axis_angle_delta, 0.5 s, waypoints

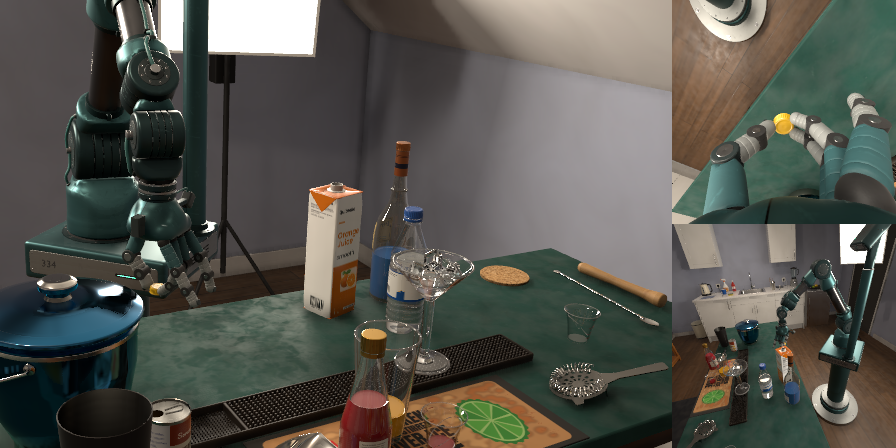R 398 310 77, 0 0 -100, 7 100 0, 16, tips 0 -20 143, 35 78 145, 12 15 146, -12 14 146, -35 85 143. Camera 1551 873 612, -92 -22 -31, -25 97 6

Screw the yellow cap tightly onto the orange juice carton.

position: -4.2 6.2 10.4; rotation: 0.00 0.00 1.00 52.5; gripper: 0.2; thumb: 0.0 2.5 -1.2; index: 0.0 0.0 0.0; middle: 0.0 -1.9 -0.9; ring: 0.0 -2.0 -0.9; little: 0.0 0.5 -0.3
